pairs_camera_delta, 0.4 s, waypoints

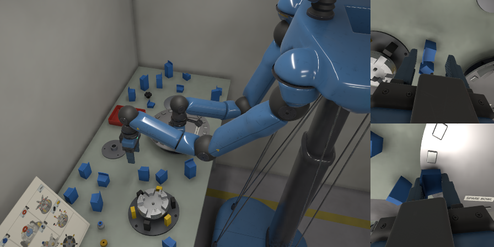R -28 86 1454, -1 74 68, -3 -68 74, 35. L -218 133 1344, -2 73 68, 18 -67 72, 56. Base. Camera 1159, 2 -73 -68

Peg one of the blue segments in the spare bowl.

R: position x=+0 y=+8 z=+8 rotation rx=-0.2 ry=-0.1 rz=+0.9 grip=-10 | L: position x=+0 y=+0 z=+0 rotation rx=-0.1 ry=+0.3 rz=+0.3
